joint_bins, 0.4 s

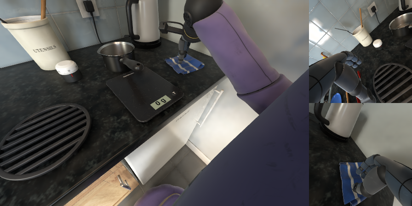R joints 11 14 2 116 -21 -95 51, 458 -401 53, 13 -7 -99, 53 -84 13, 24, tips 17 21 106, 26 60 107, 7 60 107. L joints 100 34 -101 122 -126 82 -87, 456 104 183, 0 0 -100, -100 0 0, 83, tips 17 11 104, 26 -92 107, 7 -92 107. Torso joints 431. Head -40 48. Camera 205 -51 248, 51 -43 -74, -64 -77 0

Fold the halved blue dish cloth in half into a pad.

110 123 133 146 118 126 179 98 128 126 128 128 130 128 128 130 128 128 128 128 128 128 128 128 255 128 128 128 128 128 128 128 128 128 128 128 128
